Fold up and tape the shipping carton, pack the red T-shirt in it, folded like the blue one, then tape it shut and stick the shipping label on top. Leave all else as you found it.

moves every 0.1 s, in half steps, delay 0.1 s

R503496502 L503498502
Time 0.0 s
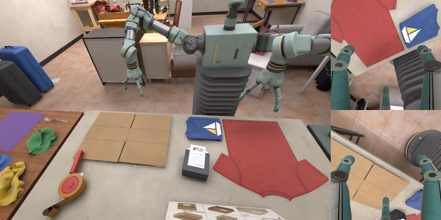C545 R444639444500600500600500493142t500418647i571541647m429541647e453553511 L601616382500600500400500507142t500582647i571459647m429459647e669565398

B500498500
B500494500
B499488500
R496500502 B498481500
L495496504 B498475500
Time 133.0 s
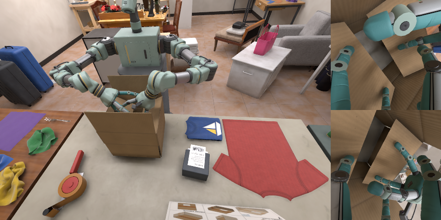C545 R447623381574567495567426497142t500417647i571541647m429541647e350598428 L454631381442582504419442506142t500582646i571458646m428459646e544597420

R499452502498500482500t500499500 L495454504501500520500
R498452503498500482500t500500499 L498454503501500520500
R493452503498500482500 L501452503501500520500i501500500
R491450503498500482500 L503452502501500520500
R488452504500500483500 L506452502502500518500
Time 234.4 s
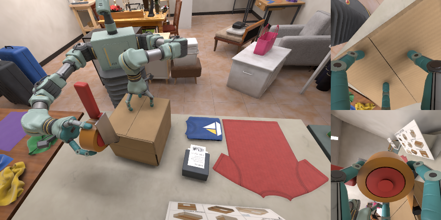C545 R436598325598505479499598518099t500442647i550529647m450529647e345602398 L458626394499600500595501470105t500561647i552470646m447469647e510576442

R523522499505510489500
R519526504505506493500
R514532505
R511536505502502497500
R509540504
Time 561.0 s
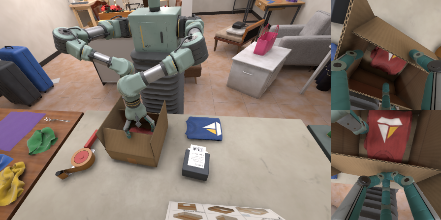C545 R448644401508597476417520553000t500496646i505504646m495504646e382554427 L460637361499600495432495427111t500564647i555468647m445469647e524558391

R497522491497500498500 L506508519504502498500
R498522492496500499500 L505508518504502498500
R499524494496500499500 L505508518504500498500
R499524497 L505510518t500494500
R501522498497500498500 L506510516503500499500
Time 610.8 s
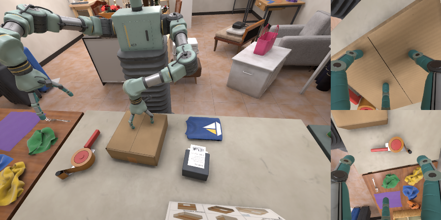C545 R371593365498600500426499432142t500418646i571541647m429541647e353531431 L454658392499600500598501480110t500563646i555468647m445468647e519581414

L514510493499506497500t500500501 B497483516
L514510493498506499500 B497483517
L514510493500506500500t500501501 B497483517
L516510491500508500500 B497483517
L516510491500508500500 B497483517
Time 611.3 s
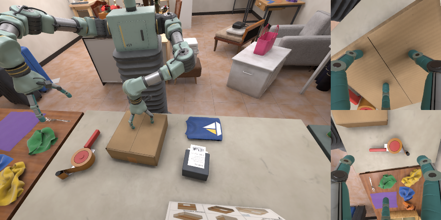C545 R371593362498600500430499428142t500418646i571541647m429541647e349531428 L454658392500600500598500480110t500563647i555468647m445468646e517580418

L516510491498508499500i497500501 B497482517
R503498502 L516510491498506499500 B497482516
L514510493500506500500 B497483516
L514510493500508500500 B497483517
L514510493500508500500 B497483517
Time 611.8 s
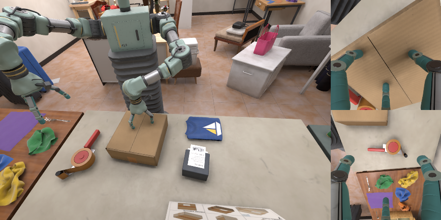C545 R371594358498600500435499424142t500418646i571541647m429541647e345531422 L454658392500600500598500481110t500563647i555468647m445469646e513580425

L514510493498508499500t500502500 B497483516
L514510493498506499500t500502499 B497483516
L514510493498508499500i497501501 B497483516
L514510493500508500500t500502499 B497484516
L514510493500508500500 B497484516
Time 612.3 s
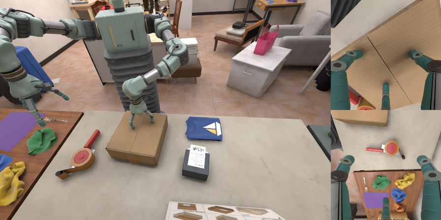C545 R372594355498600500440499420142t500418646i571541647m429541647e342531417 L454658392500600500598500480111t500563646i555468647m445469646e509579431

L514510493498506499500t500502500m501501501 B497484515
L516510494498506499500i497501500 B497484515
L513510495498506499500 B497485515
L513510495500506500500m500501500 B497486514
L515510496501506498500 B498486514
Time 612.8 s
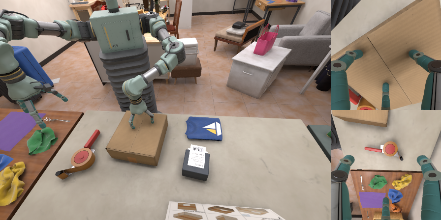C545 R373594353498600500445499416142t500418646i571541647m429541647e339531413 L454658392499600500598500481111t500564646i555468647m445468647e506579436

L515510496501506498500i497502500 B498486514
L513510495501506498500t500501501 B498486513
L513510495500506500500i497503501 B497487512
L513510495500506500500 B497488512
L512510496500506500500m500502501 B498488512
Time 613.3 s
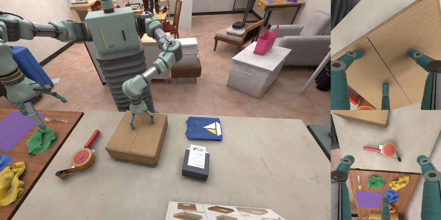C545 R373594350498600500449499414142t500418646i571541647m429541647e337531409 L454658392500600500598500481111t500564647i555468646m445468646e503579439

L514510497500506500500 B498488511
L512510496 B498489510
L511510498498504499500t500500499 B498490510
L511510498499504497500i498503501 B499491509
L511510498501504498500 B499491509
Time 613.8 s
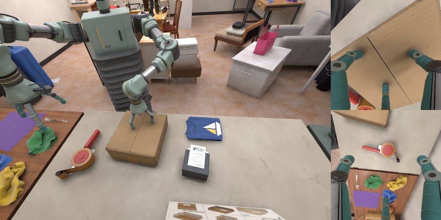C545 R374594348498600500453499412142t500418646i571541647m429541647e335531405 L454658392499600500598501481111t500564646i555468647m445468647e499578443

L511510498500504500500m500503500 B498492508
L511510498500504500500 B498492507
L512510501t500500501 B499493506
L510510500498504499500i498504500 B499494506
B499495506
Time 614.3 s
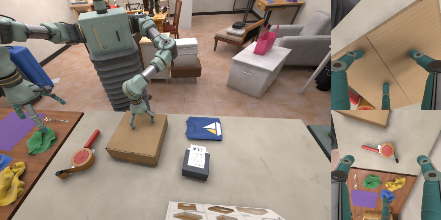C545 R375593347498600500455499411142t500418646i571541647m429541647e334531403 L454658392499600500598501481111t500564646i555468647m445469647e497578444

L510510500498504499500 B499495505
B499496504
L509510501t500500501i498504501 B499497503
L509510501500502500500 B500497503
Lm500501500
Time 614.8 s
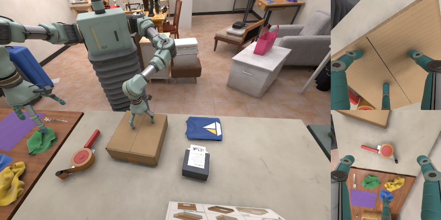C545 R375594346498600500457499410142t500418646i571541647m429541647e334531402 L454658392500600500598500481111t500564647i555468646m445469647e495578445

B500499501
Li498504501
Lt500500499m500501501
hold
Li498505501m500501501
